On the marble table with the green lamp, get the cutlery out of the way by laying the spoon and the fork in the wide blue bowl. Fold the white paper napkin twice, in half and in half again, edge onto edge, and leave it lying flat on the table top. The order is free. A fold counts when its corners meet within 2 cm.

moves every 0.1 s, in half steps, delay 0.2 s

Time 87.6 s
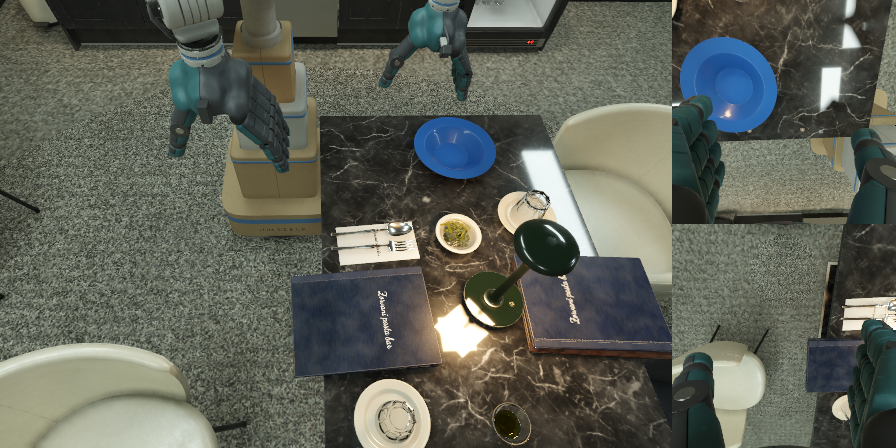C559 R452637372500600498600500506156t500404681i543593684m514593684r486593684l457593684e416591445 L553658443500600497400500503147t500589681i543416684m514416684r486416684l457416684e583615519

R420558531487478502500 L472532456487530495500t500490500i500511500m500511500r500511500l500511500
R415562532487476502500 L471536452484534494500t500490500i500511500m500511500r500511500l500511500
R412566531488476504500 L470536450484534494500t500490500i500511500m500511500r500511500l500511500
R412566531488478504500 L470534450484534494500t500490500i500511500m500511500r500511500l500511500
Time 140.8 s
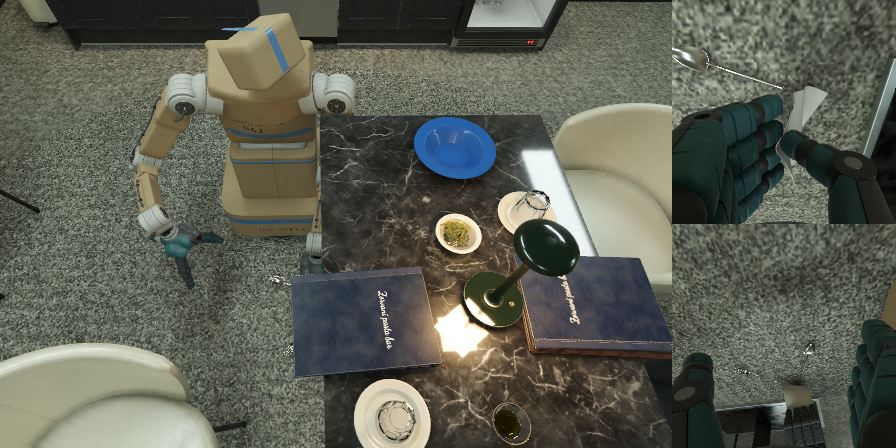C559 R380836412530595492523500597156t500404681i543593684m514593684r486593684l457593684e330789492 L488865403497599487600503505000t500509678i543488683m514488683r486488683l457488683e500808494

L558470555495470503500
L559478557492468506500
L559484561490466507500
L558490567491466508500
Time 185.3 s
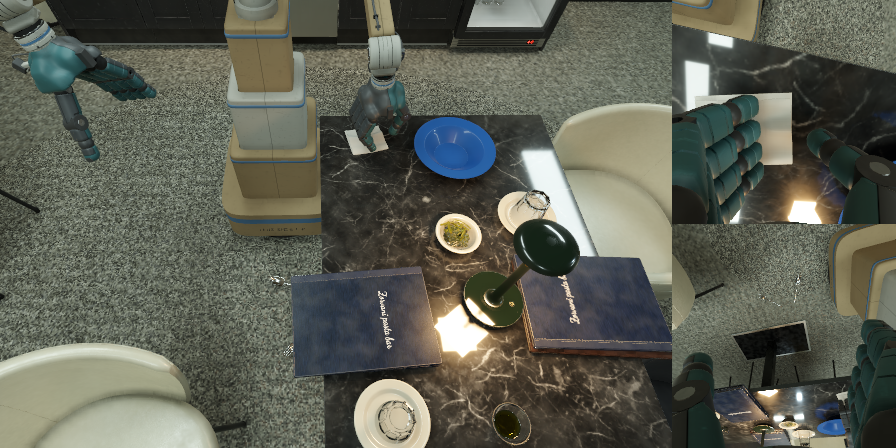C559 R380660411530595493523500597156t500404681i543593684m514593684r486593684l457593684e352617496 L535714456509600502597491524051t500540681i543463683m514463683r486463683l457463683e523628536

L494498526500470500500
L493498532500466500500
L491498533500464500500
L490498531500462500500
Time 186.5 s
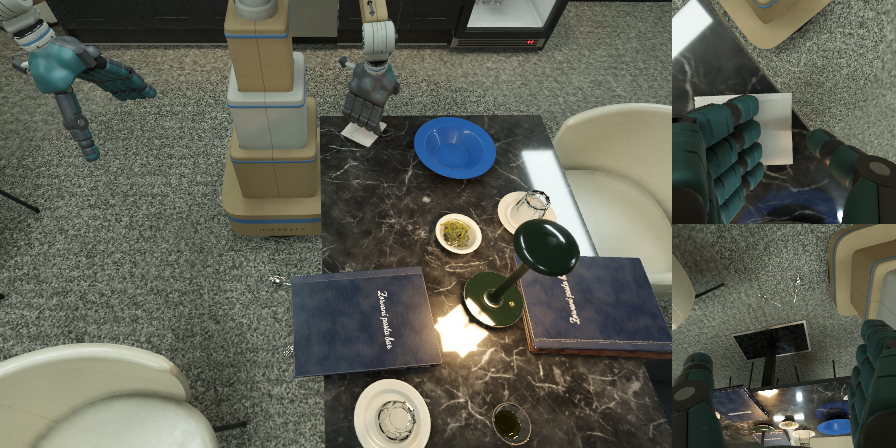C559 R380660411530595493523500597156t500404681i543593684m514593684r486593684l457593684e352617496 L530714474505600507554492584051t500540681i543463683m514463683r486463683l457463683e519628549

L487498526500464500500
L487498526500464500500
L487498524500464500500
L487500524500464500500
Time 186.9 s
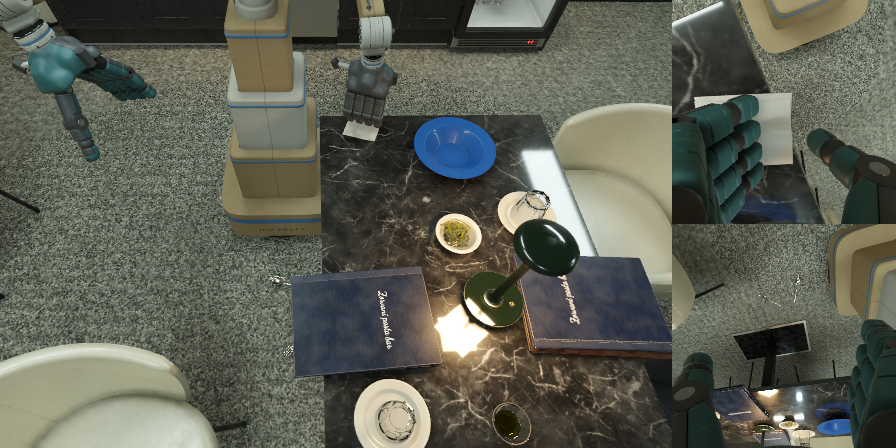C559 R380660411530595493523500597156t500404681i543593684m514593684r486593684l457593684e352617496 L527714479503600507528492596051t500540681i543463683m514463683r486463683l457463683e517627554

L488498521500468500500
L490498517500476500500
L494500512501484502500
L497498507501492502500
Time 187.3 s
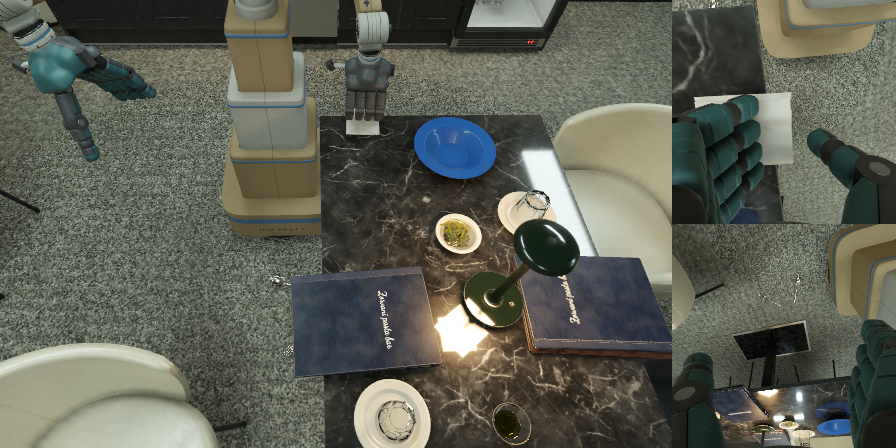C559 R380660411530595493523500597156t500404681i543593684m514593684r486593684l457593684e352617496 L524714484501600508503492600051t500540681i543463683m514463683r486463683l457463683e514626558

hold
hold
hold
L501502504484500499500
L500506510470500499500
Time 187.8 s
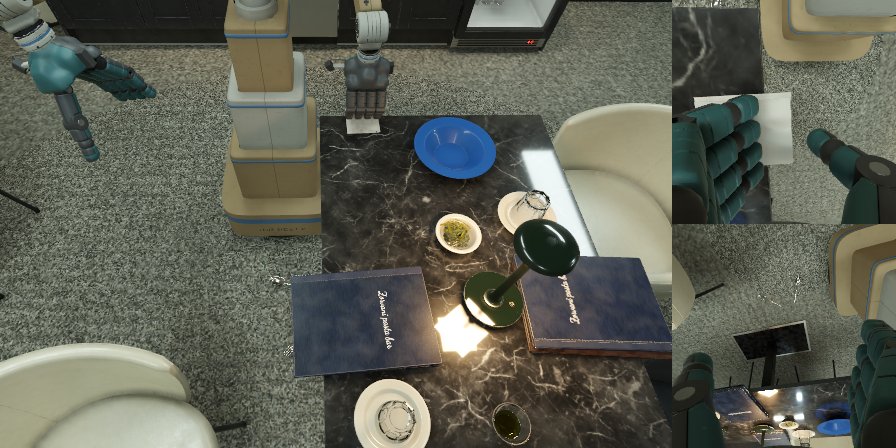C559 R380660411530595493523500597156t500404681i543593684m514593684r486593684l457593684e352617496 L524715485500600508497492600051t500540681i543463683m514463683r486463683l457463683e514626559

L499508516464500498500
L499510513464500498500
L500510510464500498500
L501510509463500499500
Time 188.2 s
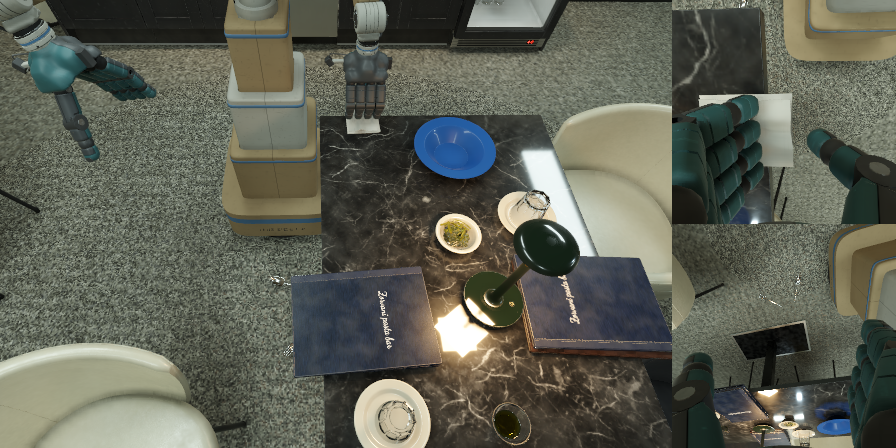C559 R380660412530595493523500597156t500404681i543593684m514593684r486593684l457593684e352617496 L523716486501599488497512599051t500540681i543463683m514463683r486463683l457463683e511623570

L500510507463500499500
L501510504463500499500t500498500i500502500m500502500r500502500l500502500
L501506502463502499500t500497499i500501500m500501500r500501500l500501500
L499506503464502498500t500494499i500502500m500502500r500502500l500502500
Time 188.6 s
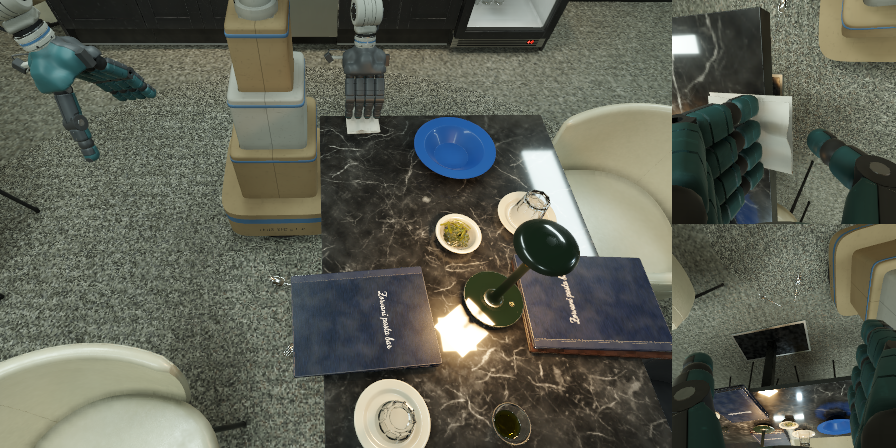C559 R380660411530595493523500597156t500404681i543593684m514593684r486593684l457593684e352616496 L523719487501593463498537593051t500540681i543463683m514463683r486463683l457463683e507617582

L499506503467500498500t500496500i500504500m500504500r500504500l500504500
L500504500468500500500t500498500i500501500m500501500r500501500l500501500
L500502500471500500500t500495499i500502500m500502500r500502500l500502500
L503500501478500500500t500496500i500504500m500504500r500504500l500504500
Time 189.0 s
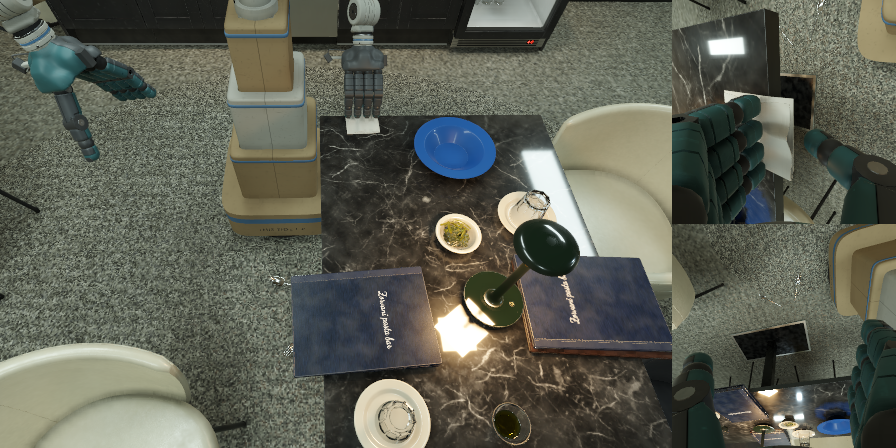C559 R380660411530595493523500597156t500404681i543593684m514593684r486593684l457593684e352616496 L523720486501580441499559580044t500536680i543466683m514466683r486466683l457466683e505614587

L504500502484500499500
L504500502490500500500t500499500i500500501m500500501r500500501l500500501
L501500502494500499500t500496499i500501500m500501500r500501500l500501500
L502496499t500498500i500503500m500503500r500503500l500503500
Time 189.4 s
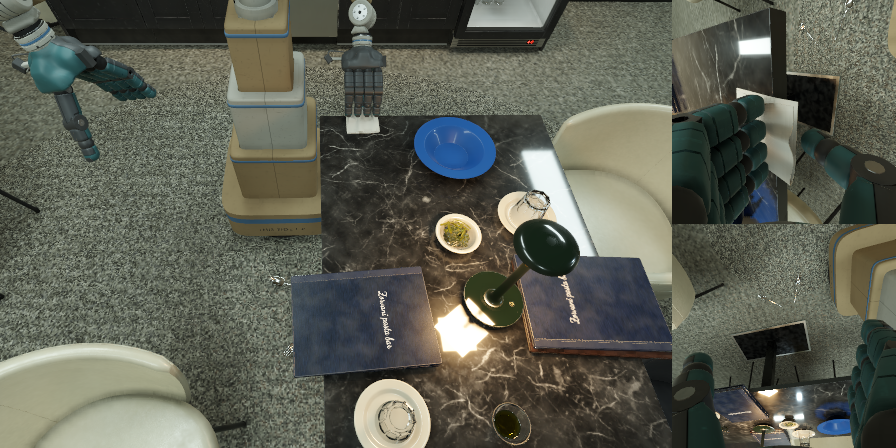C559 R380660411530595493523500597156t500404681i543593684m514593684r486593684l457593684e352616496 L523721486502571429499571571037t500533680i543469683m514469683r486469683l457469683e505614588

L501494497t500496501i500505500m500505500r500505500l500505500
L501494497i500505500m500505500r500505500l500505500
L501494497t500496501i500505500m500505500r500505500l500505500
L501492497t500495500i500505500m500505500r500505500l500505500
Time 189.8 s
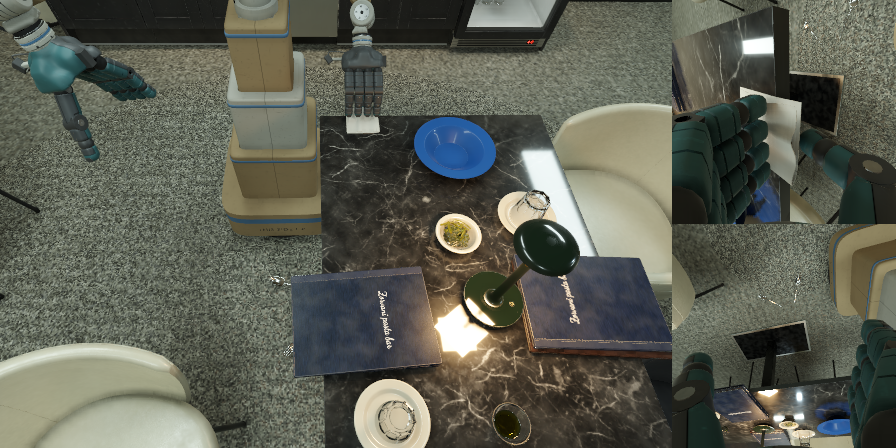C559 R380660411530595493523500597156t500404681i543593684m514593684r486593684l457593684e352616496 L524720485502570428499572570032t500530680i543472684m514472684r486472684l457472684e506614587

L502490499t500494500i500505500m500505500r500505500l500505500
L502490499t500494500i500505500m500505500r500505500l500505500
L501490497t500495500i500505500m500505500r500505500l500505500
L501490497t500495500i500505500m500505500r500505500l500505500
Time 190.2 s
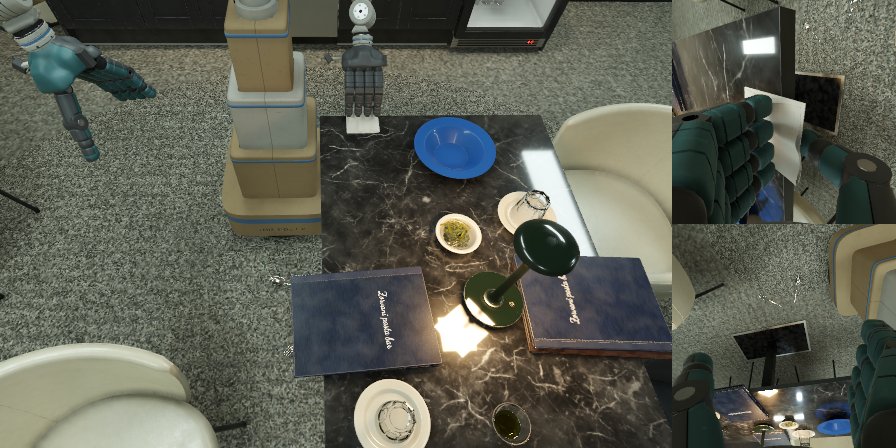C559 R380660411530595493523500597156t500404681i543593684m514593684r486593684l457593684e352616496 L524719484502570428499572570021t500525681i543478684m514478684r486478684l457478684e505613588

L501490497t500495500i500505500m500505500r500505500l500505500
L500492500t500495500i500505500m500505500r500505500l500505500
L501494502t500495500i500505500m500505500r500505500l500505500
Lt500495500i500505500m500505500r500505500l500505500
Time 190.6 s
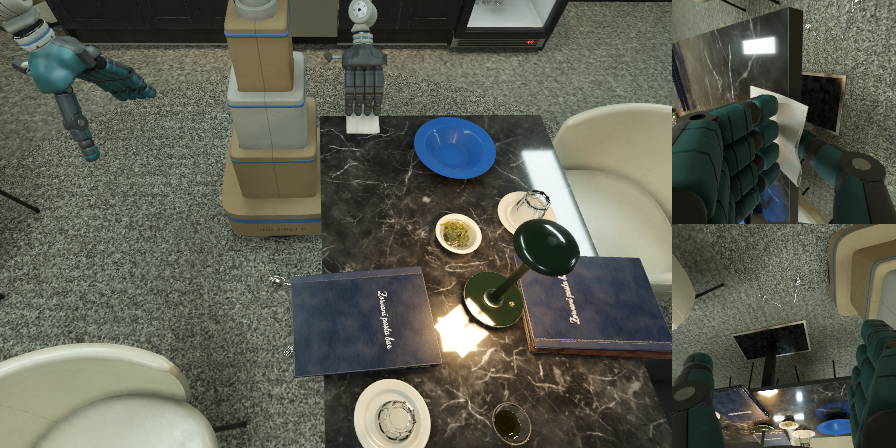C559 R380660411530595493523500597156t500404681i543593684m514593684r486593684l457593684e352616496 L524717483502570428499572570010t500520681i543484684m514484684r486484684l457484684e505613588

Lt500495500i500505500m500505500r500505500l500505500
Lt500495500i500505500m500505500r500505500l500505500
Lt500495500i500505500m500505500r500505500l500505500
Lt500494500i500505500m500505500r500505500l500505500
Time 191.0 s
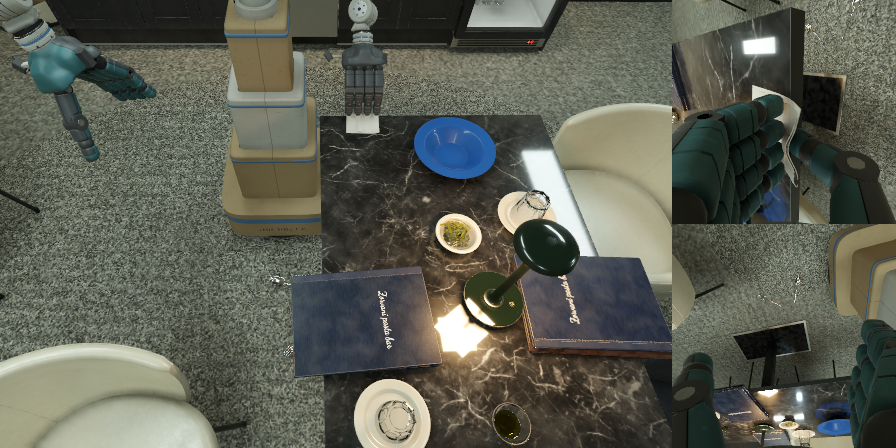C559 R380660411530595493523500597156t500404681i543593684m514593684r486593684l457593684e352616496 L524716483502570428499572570000t500515681i543490684m514490684r486490684l457490684e505613589

Lt500497498i500502499m500502499r500502499l500502499
Lt500491496i500504498m500504498r500504498l500504498
Lt500487494i500506497m500506497r500506497l500506497
Lt500486494i500507497m500507497r500507497l500507497
hold
hold
Li500506498l500506498
hold
Lr500506498
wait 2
L498496508504500502500
L497492514511500502500
L499488520519500499500
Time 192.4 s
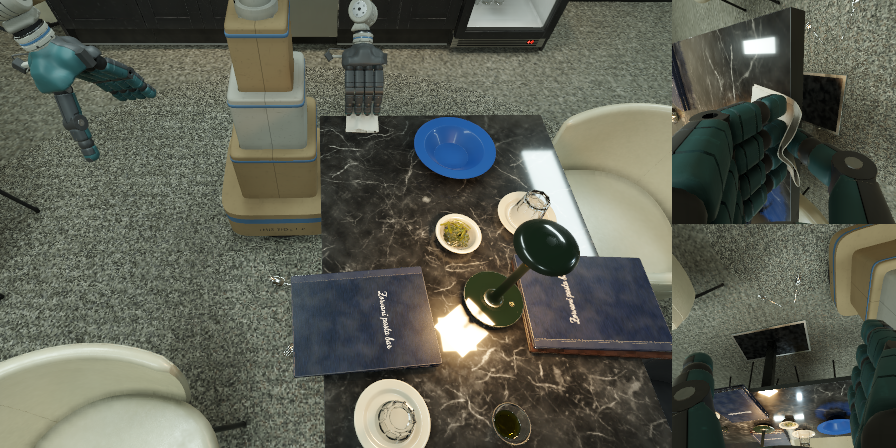C559 R380660411530595493523500597156t500404681i543593684m514593684r486593684l457593684e352616496 L524716484502570429499571570000t500514681i543492684m514492684r486492684l457492684e505613589

L500484524524500500500
L502482530530500501500
L502482535534498501500
L503482532534498501500
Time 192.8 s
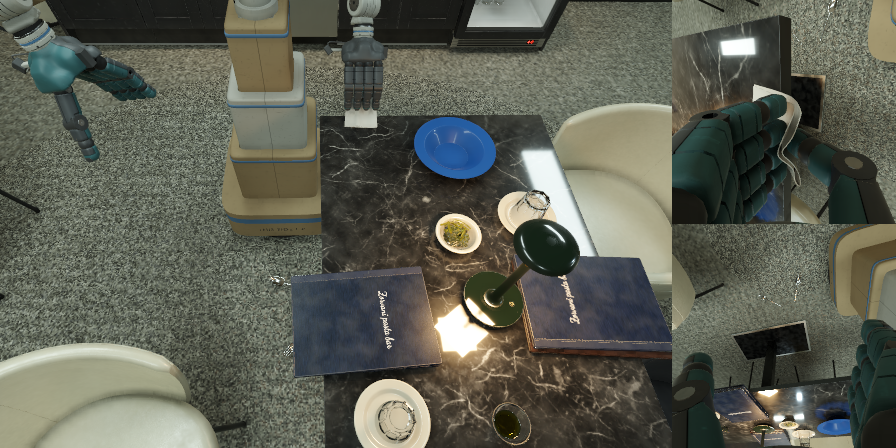C559 R380660411530595493523500597156t500404681i543593684m514593684r486593684l457593684e352616496 L523714488501580440499560580000t500515681i543493684m514492684r486493684l457493684e504611591

L500484529536500502500
L499484527536500502500
L501486526537500501500
L501486519533500502500
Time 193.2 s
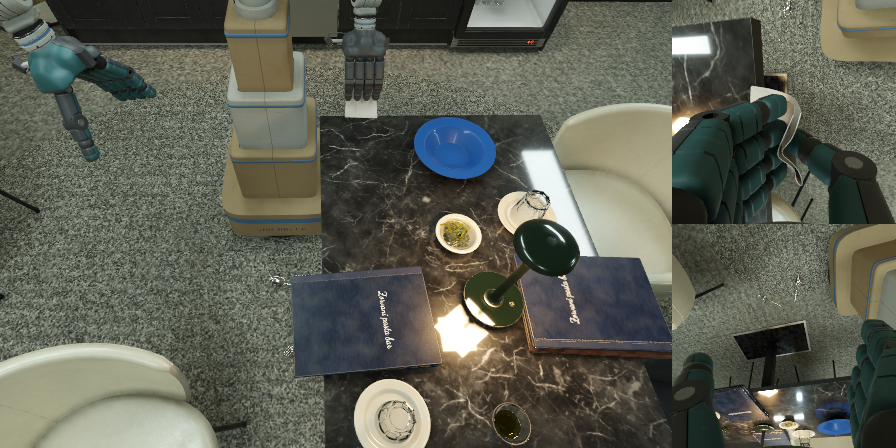C559 R380660411530595493523500597156t500404681i543593684m514593684r486593684l457593684e352616496 L523711495501593463498537593000t500515681i543493684m514493684r486493684l457493684e505611592

L501486504524500500500
L500492483510502500500m500506498
L499496460491502501500
L501498448478500500500
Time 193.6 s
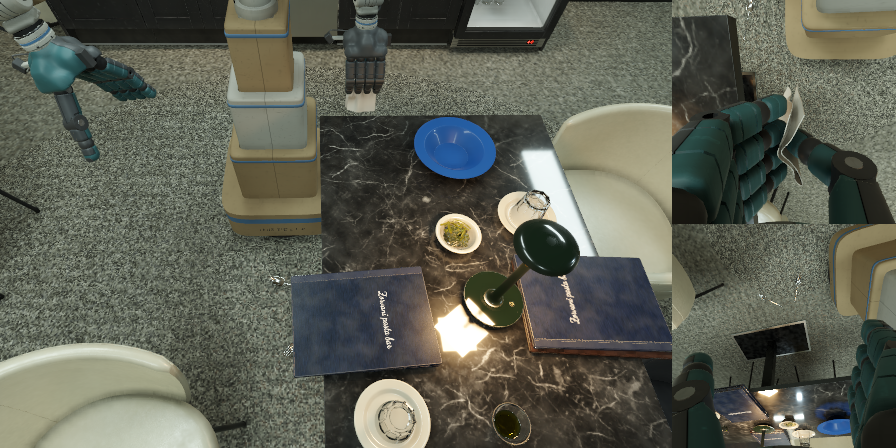C559 R380660411530595493523500597156t500404681i543593684m514593684r486593684l457593684e352616496 L524708498502599483497517598000t500515681i543493684m514493684r486493684l457493684e506614587

L501500448471500500500
L502500450466502499500
L501500453463502499500
L501502453463500499500
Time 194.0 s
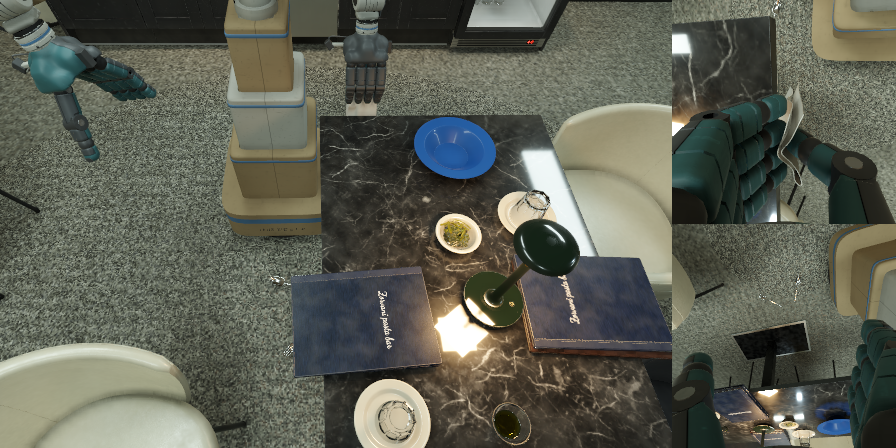C559 R380660411530595493523500597156t500404681i543593684m514593684r486593684l457593684e352616496 L524709487501595467498533595000t500515681i543493684m514493684r486493684l457493684e507616584

L501502453463500499500
L503500454467500498500
L502500457472500498500
L503500454477500499500
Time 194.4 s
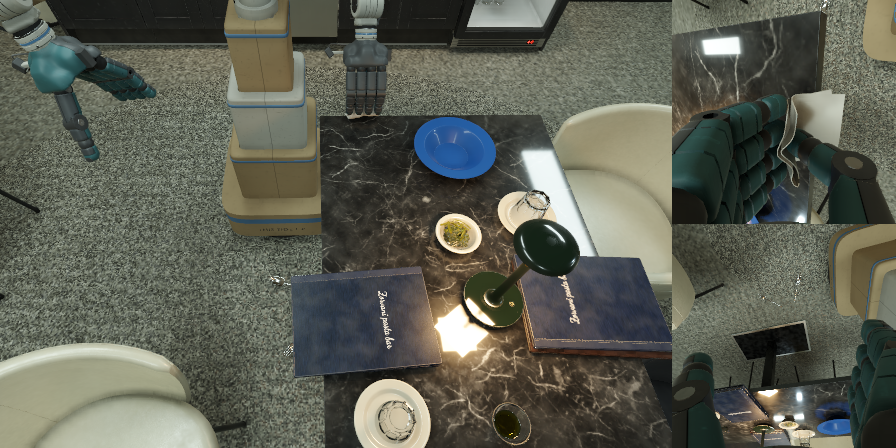C559 R380660411530595493523500597156t500404681i543593684m514593684r486593684l457593684e352616496 L524709476501583444498556583000t500515681i543493684m514493684r486493684l457493684e507615585

L504500453481500501500
L504500453484500499500
L503500462487500499500
L501498477
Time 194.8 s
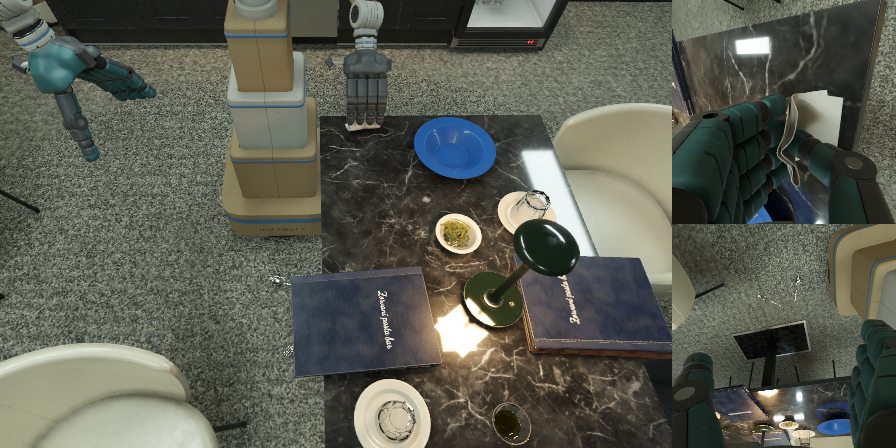C559 R380660411530595493523500597156t500404681i543593684m514593684r486593684l457593684e352616496 L524709465502573431498569573000t500514681i543493684m514493684r486493684l457493684e507618581

L501498494497500499500
hold
hold
hold
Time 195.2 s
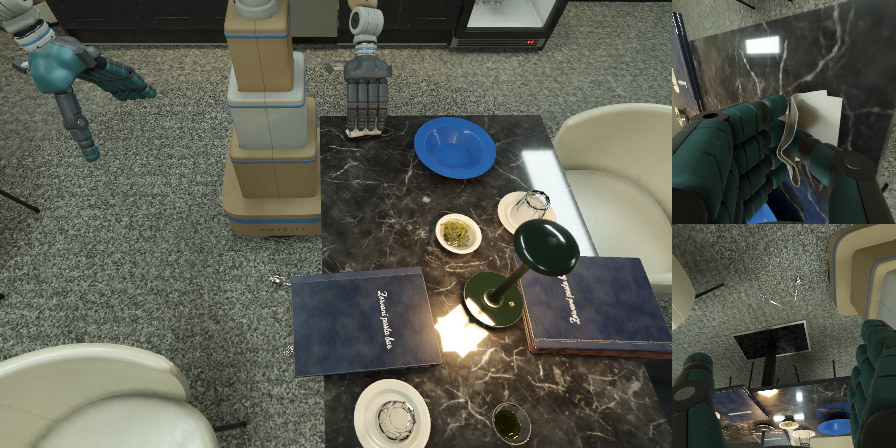C559 R380660411530595493523500597156t500404681i543593684m514593684r486593684l457593684e352617496 L524709461502570428499572570000t500514681i543493684m514493684r486493684l457493684e508620578

R510504510
R519512524500498500500
R533524540
R543534555499496498500
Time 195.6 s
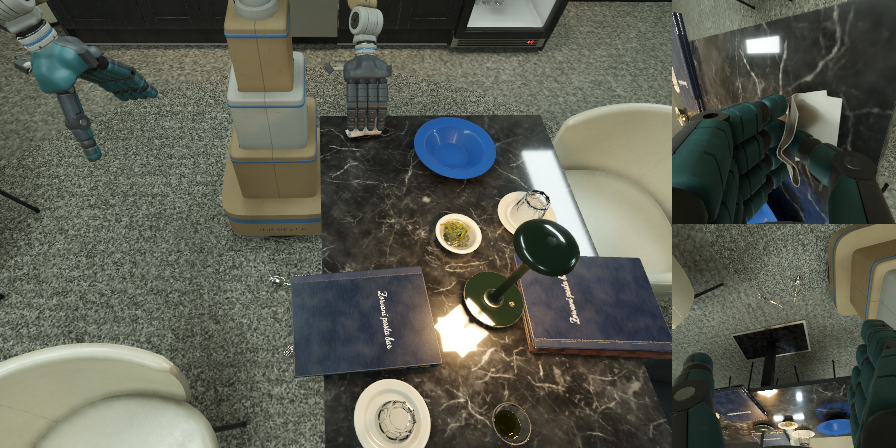C559 R381661413530595493523500597156t500404681i543593684m514593684r486593684l457593684e352617497 L524709461502570428499572570000t500514681i543493684m514493684r486493684l457493684e508619578

R553542566499494496500
R555544569499494496500 L501498502
R557546568501494497500
R555546566501494497500
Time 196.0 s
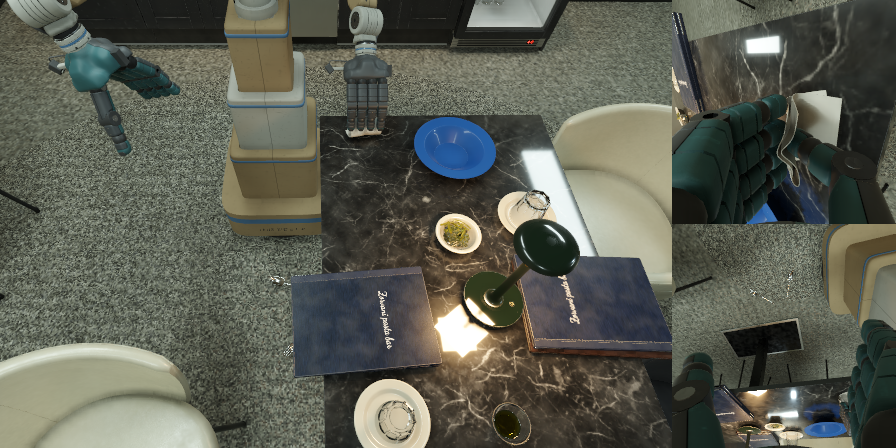C559 R391669425532594493519501598156t500404681i543593684m514593684r486593684l457593684e360624507 L524709461502570428499572570000t500514681i543493684m514493684r486493684l457493684e508619578

R557546568501494497500
R555544569501496497500
R552542564501496497500
R545538559501496497500
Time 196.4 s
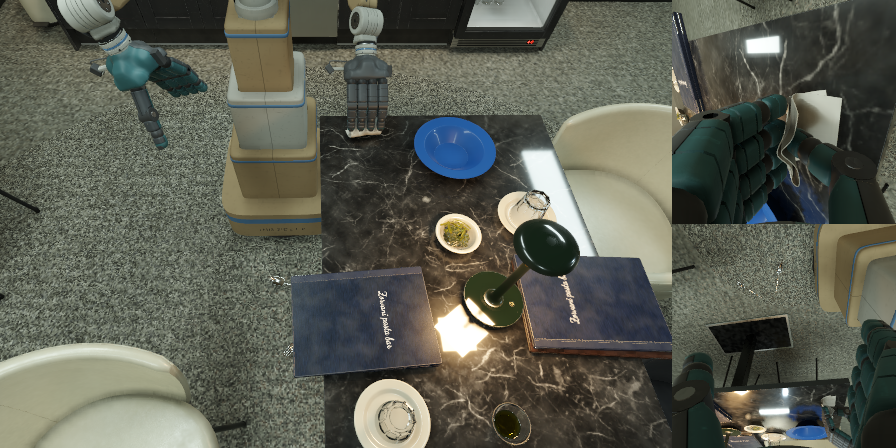C559 R403680439534594494515500599156t500404681i543593684m514593684r486593684l457593684e375629522 L524709461502570428499572570000t500514681i543493684m514493684r486493684l457493684e508620577

R533528545501496497500
R522518528502498496500
R509506513
hold
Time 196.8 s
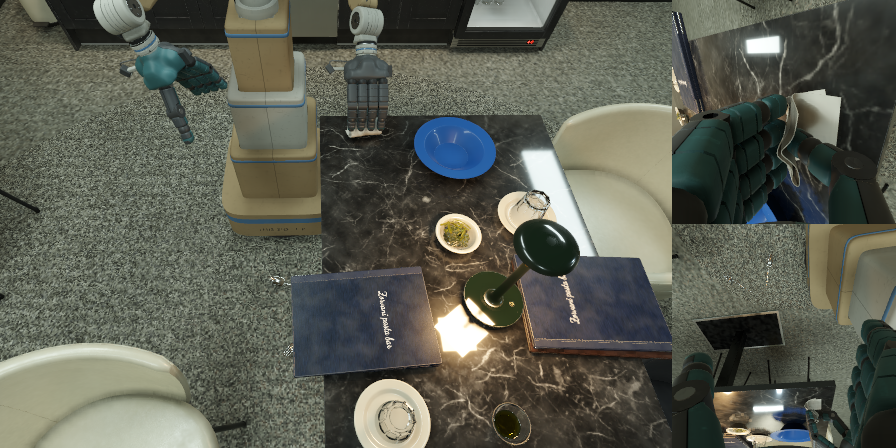C559 R413688450536593495512500599156t500404681i543593684m514593684r486593684l457593684e389630534 L524710461502570428499572570000t500514681i543493684m514493684r486493684l457493684e508620577

hold
R498498501
hold
hold
L499502503503500501500
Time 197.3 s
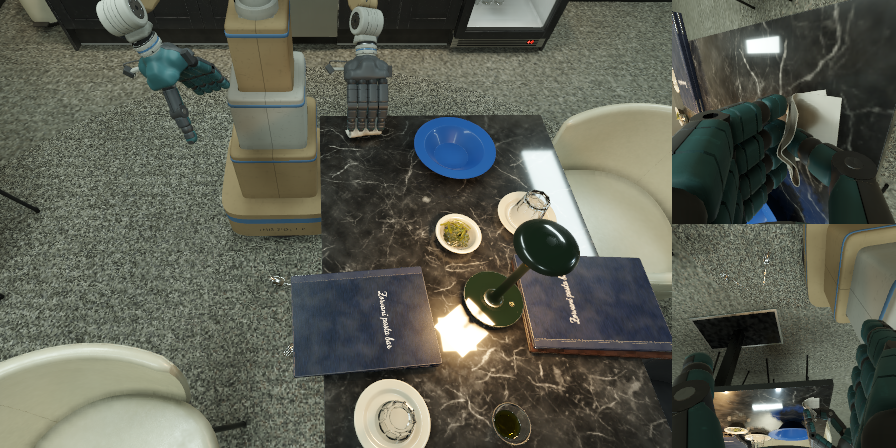C559 R413689451537593496512499599156t500404681i543593684m514593684r486593684l457593684e391630535 L524710461502570428499572570000t500514681i543493684m514493684r486493684l457493684e508620577

L499510503507500500500
L499514503510500500500
L498514504510500500500
L498510504512500499500
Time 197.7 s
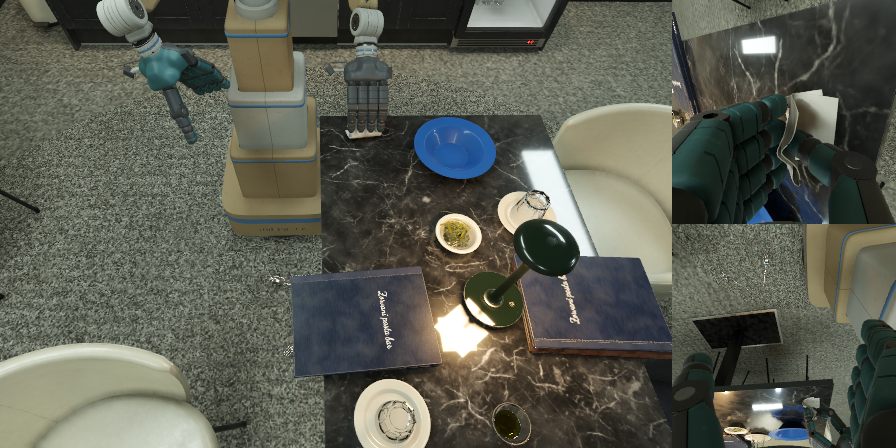C559 R413688451537593496512499599156t500404681i543593684m514593684r486593684l457593684e391630535 L524711461502572431499569572000t500514681i543493684m514493684r486493684l457493684e508620577

L498506501513500501500
L499502498513500501500
L500500500510500500500
L500500500510500500500
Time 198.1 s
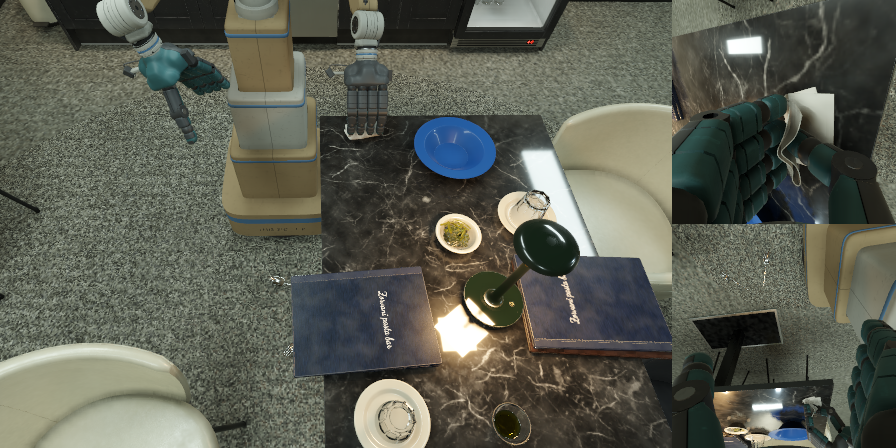C559 R413688451537593496512499599156t500404681i543593684m514593684r486593684l457593684e391630535 L524714461501578437498563578000t500514681i543493684m514493684r486493684l457493684e509621574

L500500500510500500500
L498500497512500499500t500490496i500503498m500503498r500503498l500503498
L498498494513500501500t500495498i500500499m500500499r500500499l500500499
L499498491513500501500t500502499i500494499m500494499r500494499l500494499
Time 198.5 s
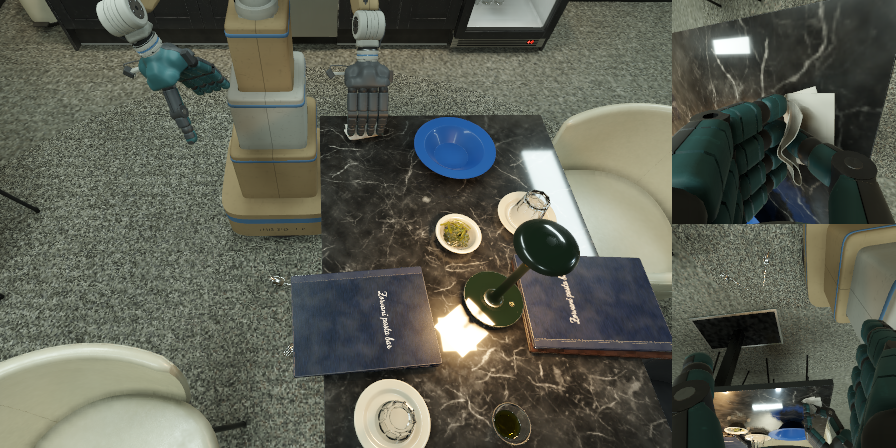C559 R413689451537593496512499599156t500404681i543593684m514593684r486593684l457593684e391630535 L524714461501582443498557582000t500514681i543493684m514493684r486493684l457493684e510622572

L500496490514500500500t500500499i500497500m500497500r500497500l500497500
L499496491514500500500t500507500i500493500m500492500r500492500l500493500
L499494491514500500500t500504500i500497500m500497500r500497500l500497500
L499496491513500501500t500508500i500493500m500493500r500493500l500493500
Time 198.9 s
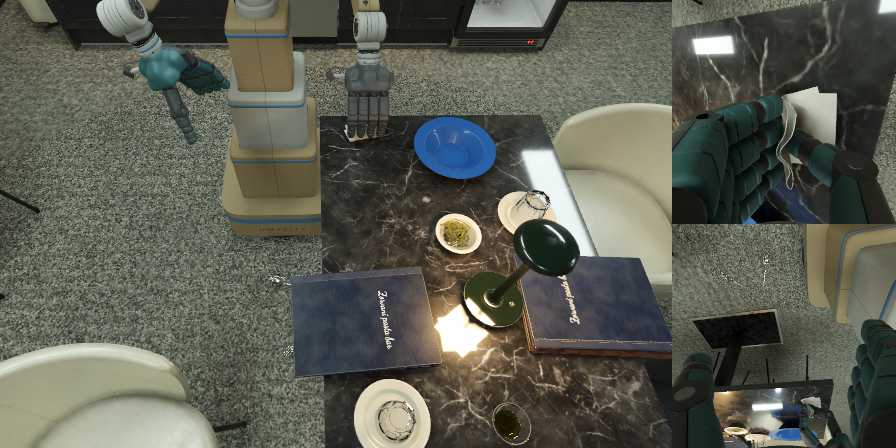C559 R413689451537593496512499599156t500404681i543593684m514593684r486593684l457593684e391630535 L524714459501588452498548588000t500514680i543488683m514488683r486488683l457488683e511624567

L499496491513500501500t500505500i500498500m500498500r500498500l500498500
L500496493513500501500t500509500i500493500m500493500r500493500l500493500
L500496493512500499500t500506501i500498500m500498500r500498500l500498500
L500494493514500500500t500511501i500493500m500493500r500493500l500493500
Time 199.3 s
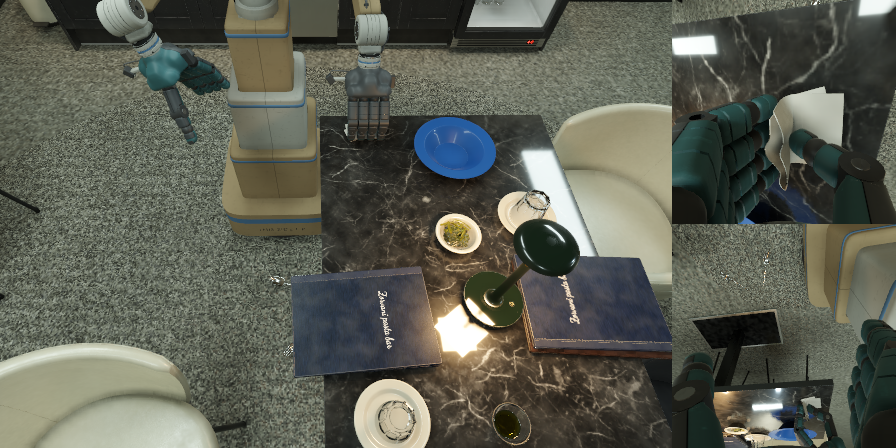C559 R413688451537593496512499599156t500404681i543593684m514593684r486593684l457593684e391630535 L524713457501592461498539592011t500520680i543483684m514483684r486483684l457483684e513626561

L499492491520500501500t500508501i500497500m500497500r500497500l500497500
L500492493520500501500t500512500i500493500m500493500r500493500l500493500
L499492498520500501500t500506500i500498500m500498500r500498500l500498500
L498492504516500501500t500505500i500493500m500493500r500493500l500493500
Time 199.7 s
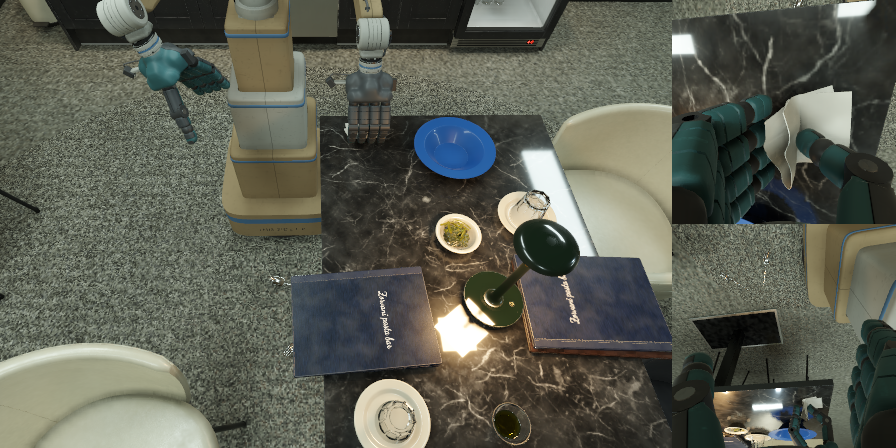C559 R413688451537593496512499599156t500404681i543593684m514593684r486593684l457593684e391630535 L525713455501596473498527596025t500528681i543477684m514477684r486477684l457477684e515627554

L498494504510500500500t500501500i500496500m500496500r500496500l500496500
L499496506510500500500t500504500i500493500m500493500r500493500l500493500
L498496504509500499500t500501500i500497500m500497500r500497500l500497500
L498498504507500500500t500505500i500494500m500494500r500494500l500494500
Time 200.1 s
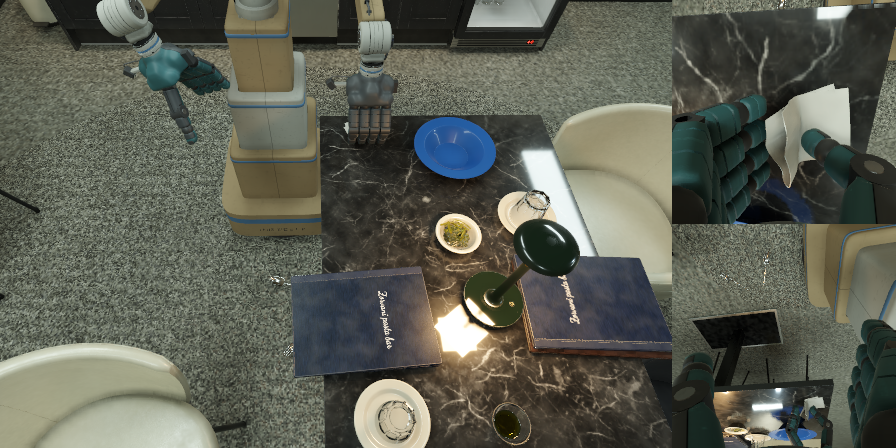C559 R413688451537593496512499599156t500404681i543593684m514593684r486593684l457593684e391630536 L525712456500599483498517599037t500533681i543471684m514471684r486471684l457471684e516628548

L499498506506500501500t500502500i500498500m500498500r500498500l500498500
L499496506504500499500t500507500i500494500m500494500r500494500l500494500
L499498506504500499500t500502500i500499500m500499500r500499500l500499500
Lt500507500i500494500m500494500r500494500l500494500
